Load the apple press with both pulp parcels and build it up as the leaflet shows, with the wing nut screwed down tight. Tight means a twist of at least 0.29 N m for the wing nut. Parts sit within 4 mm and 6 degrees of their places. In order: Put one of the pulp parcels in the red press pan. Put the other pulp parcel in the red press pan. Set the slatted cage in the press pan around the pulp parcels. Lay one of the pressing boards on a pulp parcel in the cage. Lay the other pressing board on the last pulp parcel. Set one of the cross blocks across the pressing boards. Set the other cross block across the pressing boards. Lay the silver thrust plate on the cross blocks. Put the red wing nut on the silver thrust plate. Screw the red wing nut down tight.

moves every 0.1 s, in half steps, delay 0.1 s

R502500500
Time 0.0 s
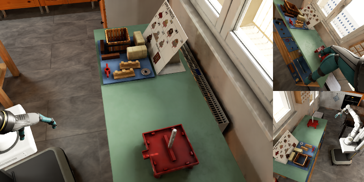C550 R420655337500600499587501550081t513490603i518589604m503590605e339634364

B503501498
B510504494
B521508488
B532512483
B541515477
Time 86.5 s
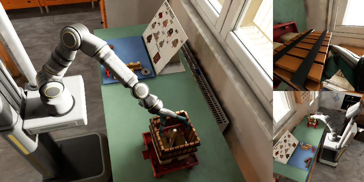C550 R536692354514569429599496515081t501489599i518610589m504610592e443622416

R498512502t510461462
R498512502t510461462
R500510500t510461462
R500510500t510461462i502509493
R500512500
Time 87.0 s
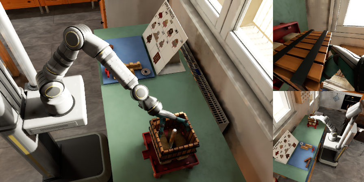C550 R536695354514569429599496515081t501489599i517610589m503610592e445624418

R500512502t510461462
R500516500
R502520500t510461462i503509492
R500522498t510461462
R500524500t510461462
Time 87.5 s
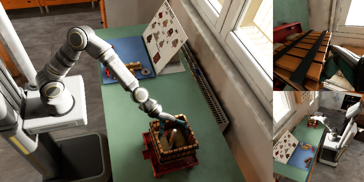C550 R536699354514569429599496515081t501489599i517610590m503610592e447626420

R498526500t510461462
R498526500t510461462
Rt510461462
R498506500t510461462
Rt510461462i504508492
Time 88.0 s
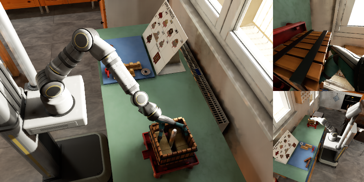C550 R536704354514569429599496515081t501489599i517610590m503610592e451630422

hold
Rt510461462
Rt510461462
R500500500t510461462
R500506500t510461462
R500512502502500500500t510461462
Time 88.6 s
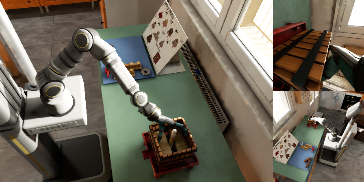C550 R536705354514569429599496515081t501489599i518610589m504610592e451631423

R500514502t510461462
R500516502t510461462i503508494m496525475
R500516502t510461462i502508494
R500514502t510461462
R500510502t510461462
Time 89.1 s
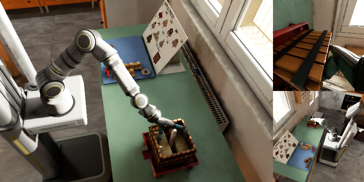C550 R536709354514569429599496515081t501489599i518610589m504610592e453633424

R500508500t510461462
R502506500t510461462
R500506500t510461462
R500506500t510461462
R498504500t510461462
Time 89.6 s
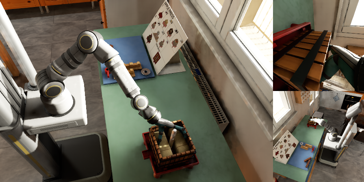C550 R536711354514569429599496515081t501489599i518610589m504610592e454635425

Rt510461462i503508494m496524476
Rt510461462
Rt510461462
Rt510461462
Rt510461462
